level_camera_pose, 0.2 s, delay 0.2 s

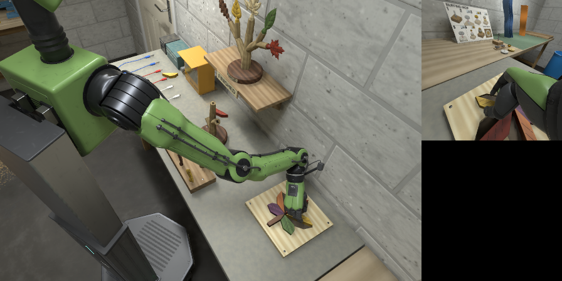R 338 931 426, 40 89 -21, -48 0 -88, 18, tips 15 24 124, 15 70 125, 6 43 74, -10 40 66. Base. Camera 986, 0 77 64, 100 0 0
R584733356540589479452500412018t500500500i500500500m500500500r500500500 B500500500

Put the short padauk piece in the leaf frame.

R584723356540589479453500412018i500499500m500501501
